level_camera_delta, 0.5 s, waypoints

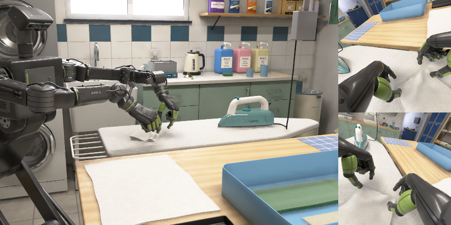R -68 414 1365, 18 91 37, 94 -5 -35, 21, tips 15 22 124, 15 72 125, 6 44 74, -10 41 66, -21 39 60. L -17 416 1462, -25 95 -21, -87 -12 49, 18, tips 15 -24 125, 16 -70 125, 6 -44 74, -10 -40 66, -22 -39 60. Camera 462, 0 24 97, 100 -1 0

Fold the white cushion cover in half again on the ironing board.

R500500500500500500501t500499500i500500500m500500500r500500500l500500500 L495461596492540490499t500500500i500500500m500500500r500500499l500500500
